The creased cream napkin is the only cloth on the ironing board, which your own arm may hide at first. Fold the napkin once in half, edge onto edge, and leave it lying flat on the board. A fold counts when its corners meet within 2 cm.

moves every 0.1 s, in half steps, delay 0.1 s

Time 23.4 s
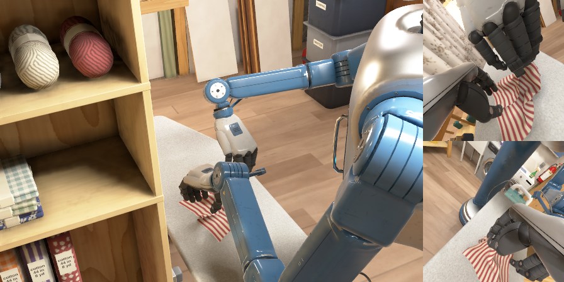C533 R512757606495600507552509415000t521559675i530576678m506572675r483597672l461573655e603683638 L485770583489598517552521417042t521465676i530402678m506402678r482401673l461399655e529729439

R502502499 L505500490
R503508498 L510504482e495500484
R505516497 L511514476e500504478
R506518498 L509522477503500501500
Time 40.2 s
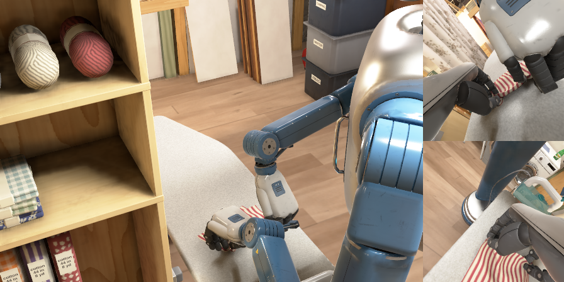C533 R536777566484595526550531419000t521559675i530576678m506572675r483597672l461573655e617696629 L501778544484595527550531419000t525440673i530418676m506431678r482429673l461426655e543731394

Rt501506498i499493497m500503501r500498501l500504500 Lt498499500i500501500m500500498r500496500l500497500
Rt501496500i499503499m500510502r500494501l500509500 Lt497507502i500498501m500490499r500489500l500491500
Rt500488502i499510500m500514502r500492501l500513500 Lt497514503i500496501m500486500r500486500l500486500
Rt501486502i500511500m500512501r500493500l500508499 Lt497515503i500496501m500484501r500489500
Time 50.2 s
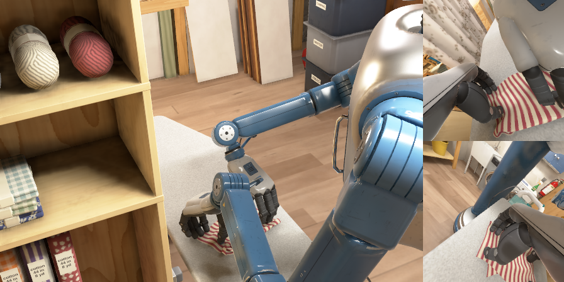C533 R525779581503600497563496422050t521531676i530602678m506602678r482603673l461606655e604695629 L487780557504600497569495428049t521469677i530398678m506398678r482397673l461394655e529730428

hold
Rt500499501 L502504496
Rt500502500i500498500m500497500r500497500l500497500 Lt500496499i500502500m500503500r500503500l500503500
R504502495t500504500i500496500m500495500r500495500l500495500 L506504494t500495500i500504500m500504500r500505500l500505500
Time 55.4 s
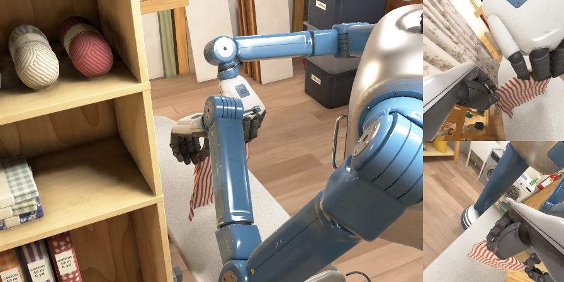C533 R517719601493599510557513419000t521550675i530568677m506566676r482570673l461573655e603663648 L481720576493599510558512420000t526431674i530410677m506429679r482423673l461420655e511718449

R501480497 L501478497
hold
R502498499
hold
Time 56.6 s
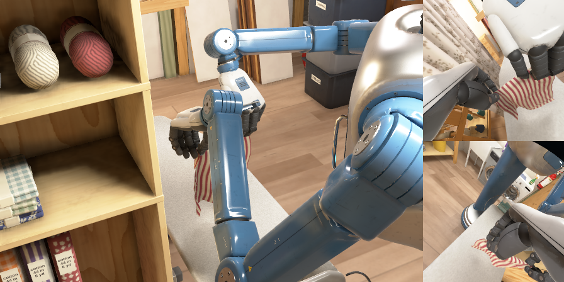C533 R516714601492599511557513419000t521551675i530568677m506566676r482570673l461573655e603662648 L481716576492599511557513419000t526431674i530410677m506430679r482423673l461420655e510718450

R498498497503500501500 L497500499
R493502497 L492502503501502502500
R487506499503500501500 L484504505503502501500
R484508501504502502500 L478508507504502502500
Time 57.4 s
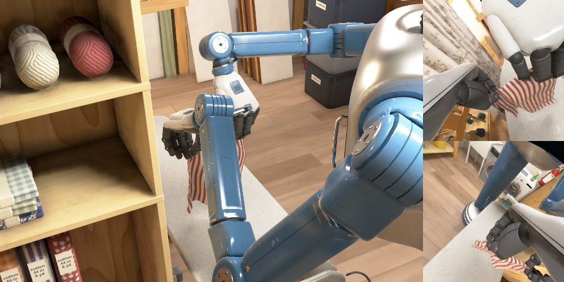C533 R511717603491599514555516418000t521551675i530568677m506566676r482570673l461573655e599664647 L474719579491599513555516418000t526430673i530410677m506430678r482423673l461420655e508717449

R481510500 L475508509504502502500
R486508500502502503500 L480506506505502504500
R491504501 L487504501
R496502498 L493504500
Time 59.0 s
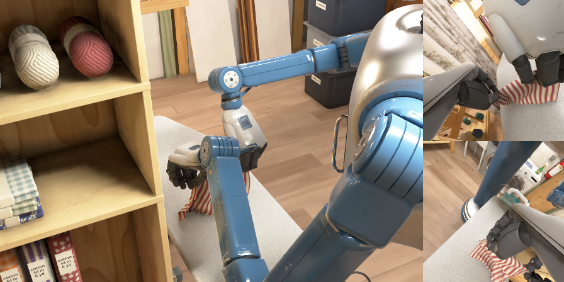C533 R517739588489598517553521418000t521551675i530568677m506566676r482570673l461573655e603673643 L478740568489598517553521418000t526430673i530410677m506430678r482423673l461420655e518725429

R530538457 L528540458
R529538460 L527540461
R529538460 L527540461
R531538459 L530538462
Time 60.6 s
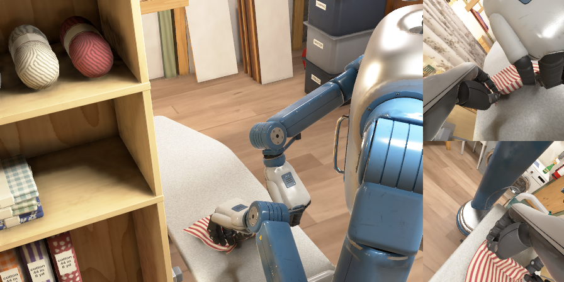C533 R545767558489598517553521418000t521551675i530568677m506566676r482570673l461573655e616686636 L506769538489598517553521418000t526430673i530409677m506430678r482423673l461420655e544731394

L508498495e501500502
Le498500504
L501498497
hold
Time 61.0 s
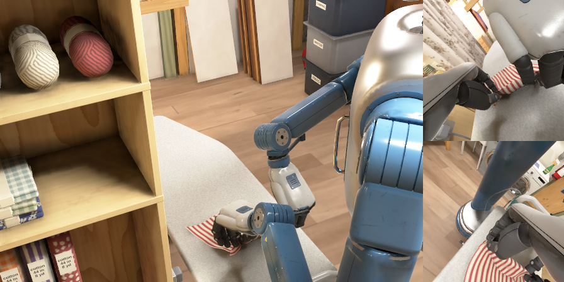C533 R548768557489598517553520418000t521551675i530568677m506566676r482570673l461573655e618686636 L508769537489598517553520418000t526430673i530409677m506430678r482423673l461420655e546732393

hold
R503498498
hold
L501498497500498500500
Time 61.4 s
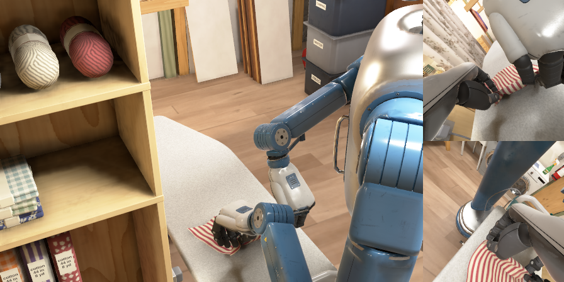C533 R548768557489598517553520418000t521551675i530568677m506566676r482570673l461573655e618686636 L508770537489598517553520418000t526430673i530409677m506430678r482423673l461420655e546732393

hold
L502498499500500500500
hold
hold
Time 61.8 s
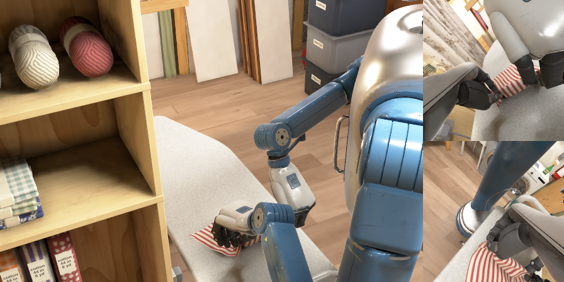C533 R548768557489598517553520418000t521551675i530568677m506566676r482570673l461573655e618686636 L508770537489598517554520418000t526430673i530409677m506430678r482423673l461420655e547732393

R496494500 L499494498
R492488505 L494488502501498502500
R484480512503498501500 L487480509501496502500
R478478521 L479478516503496501500
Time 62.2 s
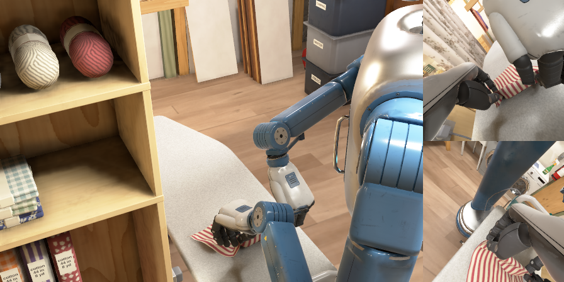C533 R547767558489598517553520418000t521551675i530568677m506566676r482570673l461573655e617685636 L508769538489598517554520418000t526430673i530409677m506430678r482423673l461420655e546732394

R470480527501498502500 L474478522503494501500
R468484532501498502500 L468484525501494502500
R467488533503498501500 L469488529501494502500e482504538
R466494536504498502500 L469494529502494503500
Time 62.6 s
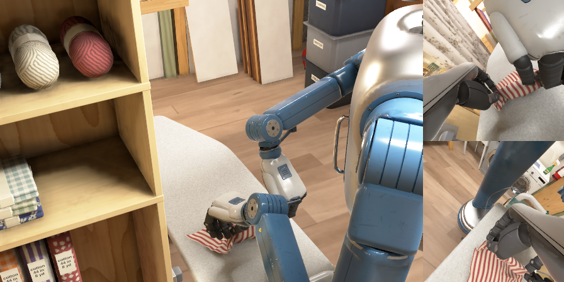C533 R541763564488598518555522419000t521551675i530568677m506566676r482570673l461573655e615683638 L502765543487598518557522421000t526430673i530409677m506430678r482423673l461420655e545733400

R465500534504498502500 L469498529504494502500
R466502536504496502500 L469502529504494502500
R465506534 L469506529504494502500
R467510533504498502500 L469510529502494503500
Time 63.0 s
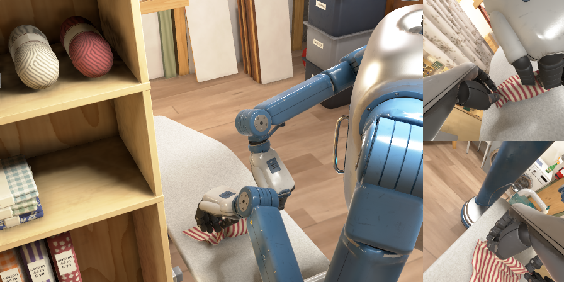C533 R533763572486597519556524421000t521551675i530568677m506566676r482570673l461573655e611682639 L495765550486597518560523424000t526430673i530409677m506431678r482423673l461420655e542734407

R468514535504498502500 L470516527502494503500
R471518533504498502500 L474518526504494502500
R476518525504498502500 L480518520504494502500
R480516517 L484516515
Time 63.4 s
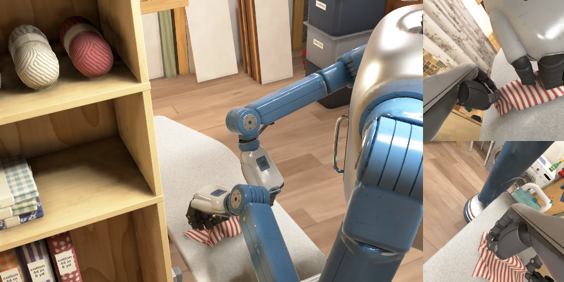C533 R526766580485597521557526422000t521551675i530568677m506566676r482570673l461573655e608682638 L488768556484597519563525427000t526430673i530409677m506431678r482423673l461420655e542734415

R488512510 L488512508502496503500
R494508506501498502500 L493508504
R498502501
hold
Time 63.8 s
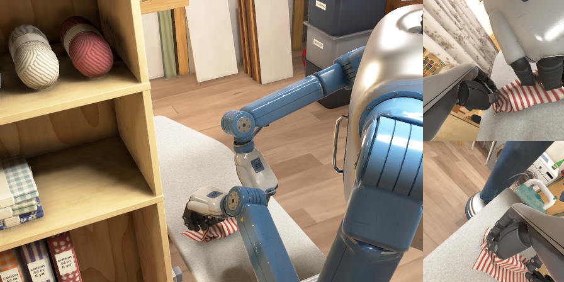C533 R523770583484596521558527423000t521551675i530568677m506566676r482570673l461573655e607683638 L485772559482596519565526429000t526430673i530409677m506431678r482423673l461420655e543734418

hold
hold
L501498497
hold
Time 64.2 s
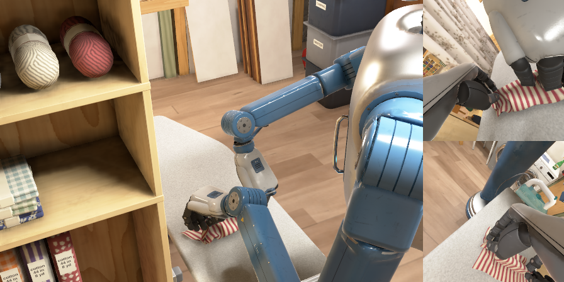C533 R522770583484596522558527423000t521551675i530568677m506566676r482570673l461573655e607683638 L485772559482596520565527429000t526430673i530409677m506431678r482423673l461420655e543734418

hold
hold
hold
hold
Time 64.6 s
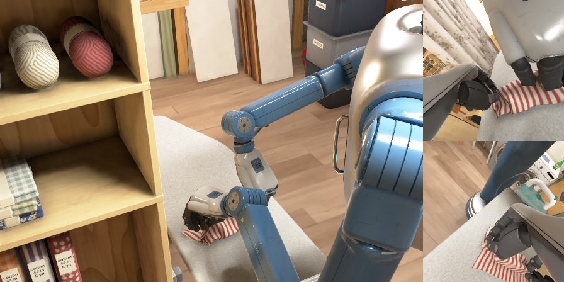C533 R522770583484596522558527423000t521551675i530568677m506566676r482570673l461573655e607683638 L485772559482596520565527429000t526430673i530409677m506431678r482423673l461420655e543734418

hold
R501496497 L502492496
R501494497 L505484492
R501492494 L507476486e488498493
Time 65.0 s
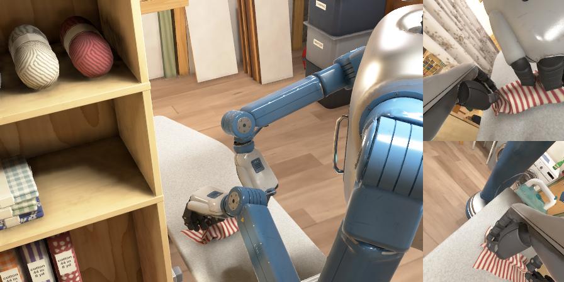C533 R522770583484596522558527423000t521551675i530568677m506566676r482570673l461573655e607683638 L485771559482596520565527429000t526430673i530409677m506431678r482423673l461420655e543734418

R503490493 L511472481499500498500e489496490
R505488492 L515472476
R504488491 L522474472498500497500
R505492490499500498500 L526482467
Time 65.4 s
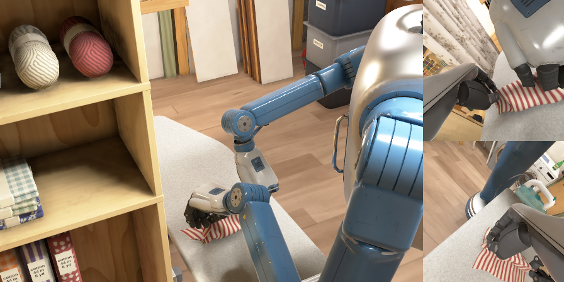C533 R523768583484596522558527423000t521551675i530568677m506566676r482570673l461573655e607683638 L487766556482596519565526429000t526430673i530409677m506431678r482423673l461420655e543734415

R504492488 L528490466
R504494488 L527502464496500498500
R503496486 L526510467
R504500488 L526518469
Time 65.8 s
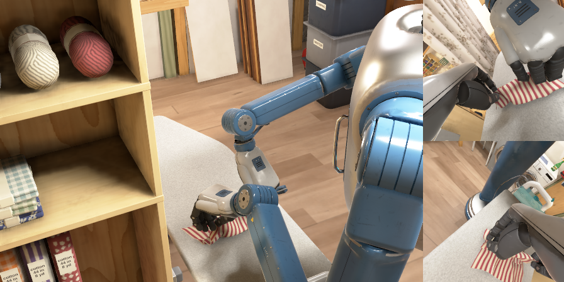C533 R523767581484596521558526423000t521551675i530568677m506566676r482570673l461573655e606683638 L493764549484597518565524428000t526430673i530409677m506431678r482423673l461420655e546734409

R502502489 L524522470499500498500
R504504491 L520522475
R502504492499500498500 L516520480497500499500
R501502494 L511514488
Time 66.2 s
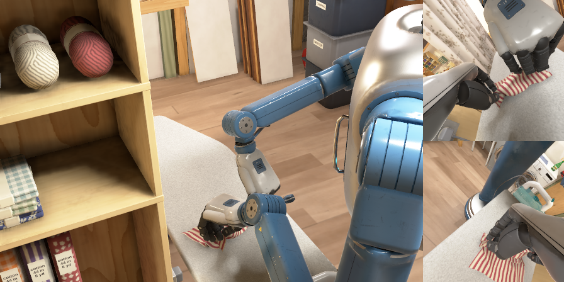C533 R524768579484597521558526423000t521551675i530568677m506566676r482570673l461573655e606684637 L497768543485597517566523428000t526430673i530409677m506431678r482423673l461420655e550734403

R501500494 L507510493499500498500
L504504495
hold
hold
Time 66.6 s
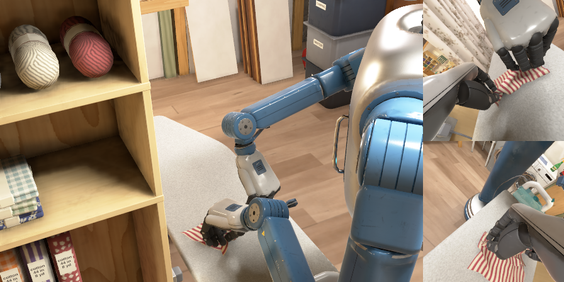C533 R524768578485597521559525423000t521551675i530568677m506566676r482570673l461573655e606684637 L499771542485598516566522428000t526430673i530409677m506431678r482423673l461420655e552734402

hold
hold
hold
hold
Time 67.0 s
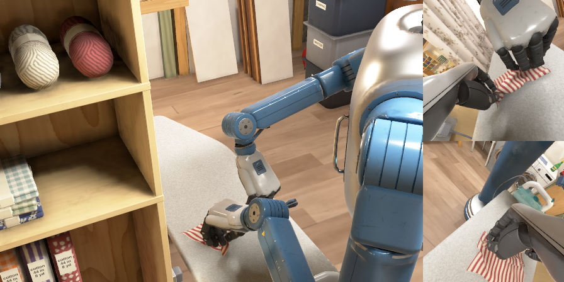C533 R524768578485597520559525423000t521551675i530568677m506566676r482570673l461573655e606684637 L499771542485598516566522428000t526430673i530409677m506431678r482423673l461420655e552734402

hold
hold
hold
hold
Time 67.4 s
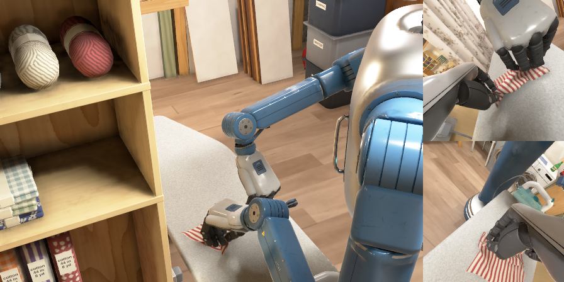C533 R524768578485597520559525423000t521551675i530568677m506566676r482570673l461573655e606684637 L499771542485598516566522428000t526430673i530409677m506431678r482423673l461420655e552734402

R501490497 L501488497
R501482497 L499478498500502500500e481498503
R500472500 L498464501e474498507
R500464500499500498500 L495454503500502500500
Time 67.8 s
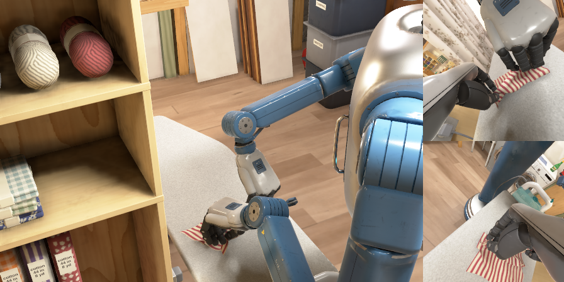C533 R524767578485597520559525423000t521551675i530568677m506566676r482570673l461573655e606684637 L499769542485598516566522428000t526430673i530409677m506431678r482423673l461420655e551734402

R498454501 L488444508499504498500
R497450502497500499500 L483440514
R492450503 L479442518
R490452504499500498500 L476446522500504500500
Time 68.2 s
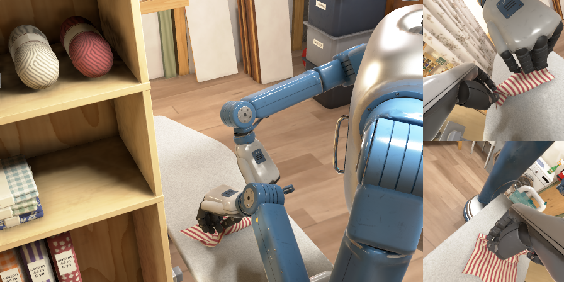C533 R523758578485597519559524423000t521551675i530568677m506566676r482570673l461573655e605681639 L496758544486598516564521426000t526430673i530409677m506431678r482423673l461420655e545734405

R490452506498498497500 L471448526
R490452506 L465452527500504500500
R487452509 L464456530
R485454510499500498500 L464458530499504498500e429478538
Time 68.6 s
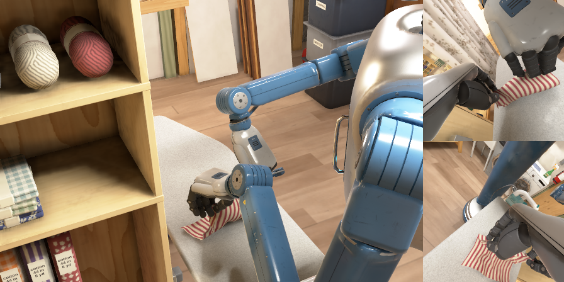C533 R521748580486598517560522423000t521551675i530568677m506566676r482570673l461573655e603678641 L490748550487598516562521425000t526430673i530409677m506431678r482423673l461420655e537733414

R483458511 L468464528e414470529
R485466510501500497500 L468470525500502500500e431474525
R489476505501500497500 L476480518
R495484503 L488486510
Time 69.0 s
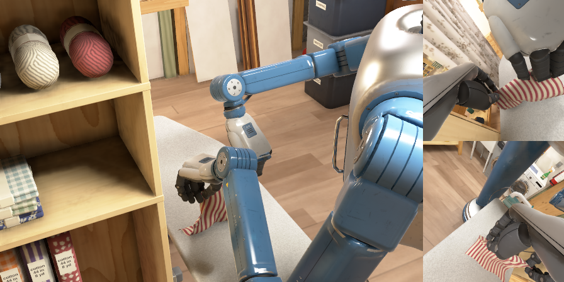C533 R518740583487598516560521423000t521551675i530568677m506566676r482570673l461573655e600675642 L483741556488598515561520423000t526430673i530409677m506431678r482423673l461420655e523728420

R503496498 L501496502
R512508492 L513508494
R519520485 L520520487
R526528481 L524528482
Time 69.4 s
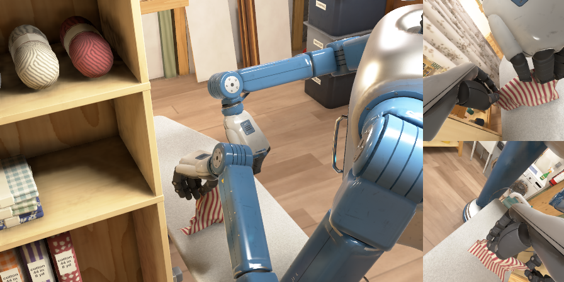C533 R518739583488598517560520423000t521551675i530568677m506566676r482570673l461573655e600675642 L482741558488598516561520423000t526430673i530409677m506431678r482423673l461420655e522728422

R529534479 L529536479
R533540477 L532542475
R534542476 L532542472e544514472
R533540474 L532542472e547514473
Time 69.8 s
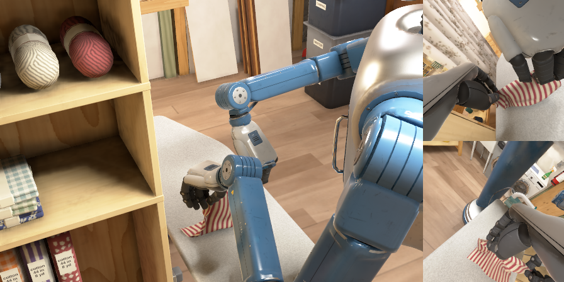C533 R523747579488598517560521423000t521551675i530568677m506566676r482570673l461573655e604677641 L487748554488598516561520423000t526430673i530409677m506431678r482423673l461420655e528730416

R532538472 L532542472
R531540471 L531540471
R530540469 L530540469
R531538466 L532540468
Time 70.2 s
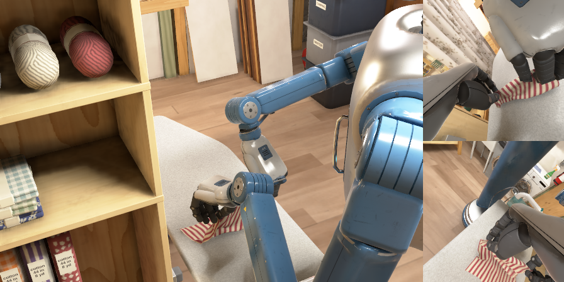C533 R530756574488598517560521423000t521551675i530568677m506566676r482570673l461573655e608680640 L494757549487598516561520423000t526430673i530409677m506431678r482423673l461420655e537732409

R532534465 L532538465
R531532463 L531534463
R532530461 L530532462
R532528461 L530528462
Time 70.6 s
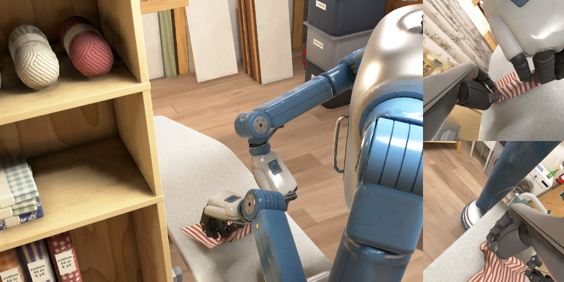C533 R536764567488598517560521423000t521551675i530568677m506566676r482570673l461573655e611684637 L501765542487598516561520423000t526430673i530409677m506431678r482423673l461420655e544733400

R527520464 L527522464
R522512467 L523514469
R515506476 L515508476
R511502484 L509500485
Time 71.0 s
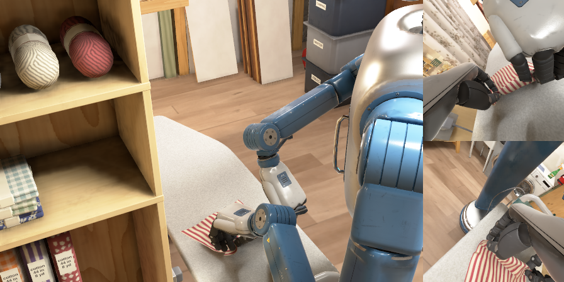C533 R542769560488598517560521423000t521551675i530568677m506566676r482570673l461573655e612687635 L506771535488598516561520423000t526430673i530409677m506431678r482423673l461420655e550732392

L505500490
R502498496
hold
hold
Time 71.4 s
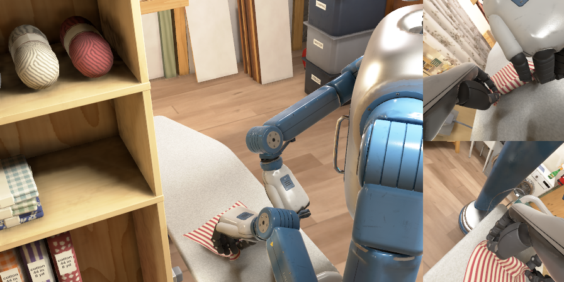C533 R543769558488598517560521423000t521551675i530568677m506566676r482570673l461573655e613688635 L507771533488598516561520423000t526430673i530409677m506431678r482423673l461420655e551732390

hold
hold
hold
hold
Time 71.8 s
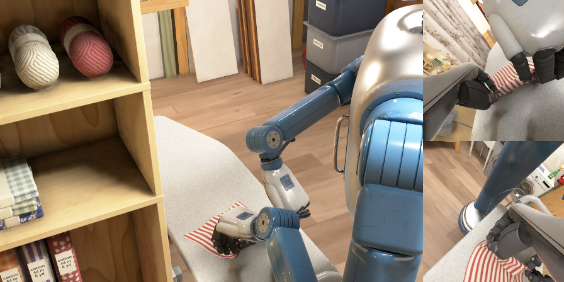C533 R543769558488598517560521423000t521551675i530568677m506566676r482570673l461573655e613688635 L507771533488598516561520423000t526429673i530409677m506431678r482423673l461420655e551732390

hold
hold
hold
R498496501 L497496502
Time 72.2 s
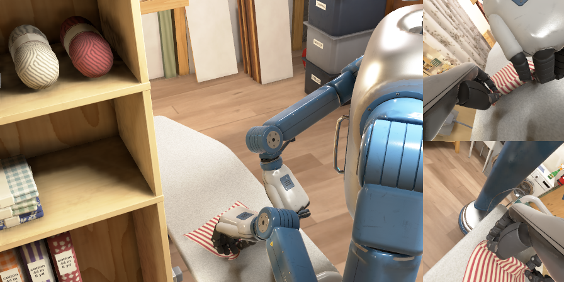C533 R543769558488598517560520423000t521551675i530568677m506566676r482570673l461573655e613688635 L507771533488598516561520423000t526429673i530409677m506431678r482423673l461420655e551732390

R493494507500498500500 L492492505500498500500
R485490514501498502500 L486488511501496502500
R480488520501496502500 L484488515503496501500e488504522
R475488523501496502500 L480488520503494501500e486504526
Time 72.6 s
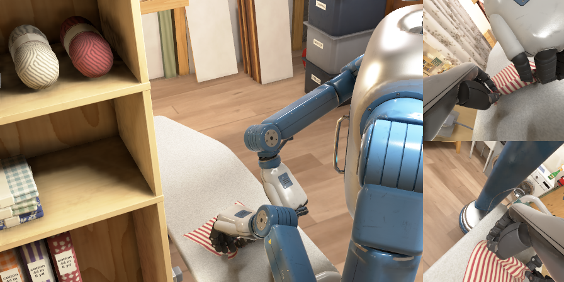C533 R541768560487598517561521423000t521551675i530568677m506566676r482570673l461573655e612687635 L505770534487598516562521424000t526429673i530409677m506431678r482423673l461420655e550732392

R472490527503496501500 L474490522502494503500e490506533
R471492528504496502500 L473492524502494503500e494506535
R469494529504496502500 L473496524502494503500
R471496528504496502500 L473496524502494503500
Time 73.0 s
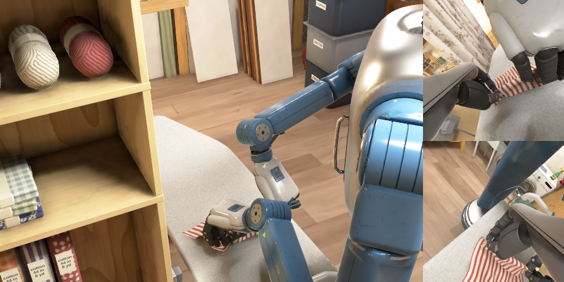C533 R535767566486597517563522426000t521551675i530568677m506566676r482570673l461573655e609686636 L500769539485598517565522427000t526429673i530409677m506431678r482423673l461420655e548733398

R471500528504496502500 L473502524504494502500
R471504528502496503500 L474506526504494502500
R472510530502496503500 L475510523502492503500
R472512527504496502500 L477512524502492503500
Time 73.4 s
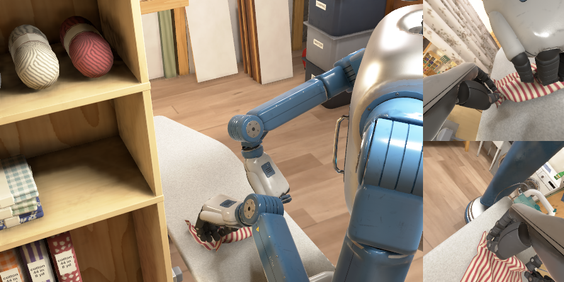C533 R529767573484597518565525428000t521551675i530568677m506566676r482570673l461573655e606685637 L494769545483597518567524430000t526429673i530409677m506431678r482423673l461420655e548734405

R474514526504496502500 L479514523502494503500
R478516521 L481514519502496503500
R484514515501496502500 L487512513503496501500
R491510508 L493508507503496501500
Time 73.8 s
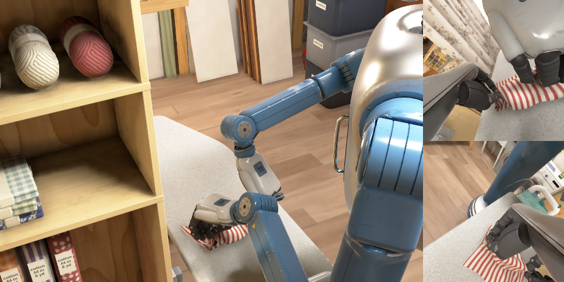C533 R523771579482596519566526430000t521551675i530568677m506566676r482570673l461573655e604685636 L489773551481597517570526433000t526429673i530409677m506431678r482423673l461420655e548735412

R496504505 L495504503
R498502501
L499498498
hold
